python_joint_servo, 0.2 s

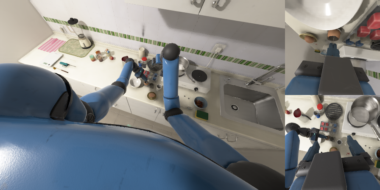R joints -31 35 107 -7 -108 7, 596 68 362, 54 20 -82, 34 -94 0, 94. L joints 11 38 44 40 -91 76, 630 178 81, 0 -65 -76, 100 0 0, 0. Torso joints 830. Camera 90 21 836, 43 15 -89, 33 -94 0
right.servo_j([-0.544, 0.611, 1.867, -0.114, -1.878, 0.128])
right.gripper.move(0.094)
left.servo_j([0.194, 0.662, 0.770, 0.697, -1.595, 1.335])
left.gripper.move(0.000)
torso.move(0.830)

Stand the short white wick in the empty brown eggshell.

left.servo_j([0.193, 0.672, 0.717, 0.696, -1.560, 1.307])
